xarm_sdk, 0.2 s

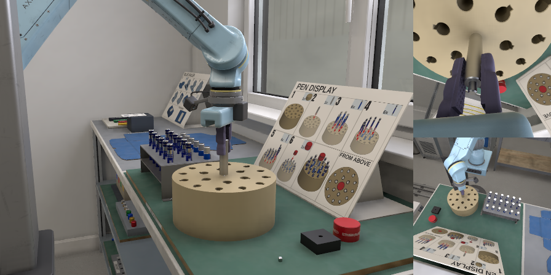R 102 -483 167, 0 0 -100, 70 -71 0, 17. Camera -627 -163 350, 92 -35 -20, -36 -93 0
arm.set_servo_cartesian([101.9, -483.3, 167.1, 180.0, 0.1, 44.4])
arm.set_gripper_position(202)

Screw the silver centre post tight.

arm.set_servo_cartesian([100.3, -484.8, 167.1, 180.0, 0.1, 34.4])
arm.set_gripper_position(172)
